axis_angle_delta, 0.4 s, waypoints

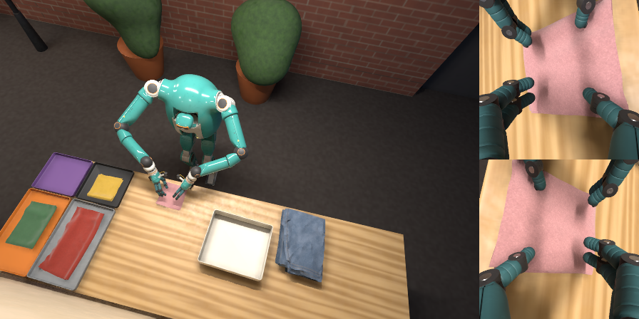R 549 -36 838, 37 48 -79, 85 15 50, 65, tips 0 -42 146, 12 40 146, -12 40 146. L 549 62 839, 42 -45 -78, -83 15 -53, 65, tips 0 41 145, 12 -41 146, -12 -41 146. Base. Camera 1098 512 2483, -48 -6 -87, -23 97 5

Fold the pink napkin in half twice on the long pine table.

right position: -1.2 -0.1 -0.3; rotation: 0.01 -0.09 -1.00 0.5; gripper: 7.1; thumb: 0.0 -0.6 0.0; index: 0.0 0.0 0.0; middle: 0.0 0.0 0.0
left position: -1.2 0.1 -0.3; rotation: 0.01 0.99 -0.12 0.4; gripper: 7.2; thumb: 0.0 0.7 0.1; index: 0.0 0.0 0.0; middle: 0.0 0.0 0.0
base: 0.0 0.0 0.0
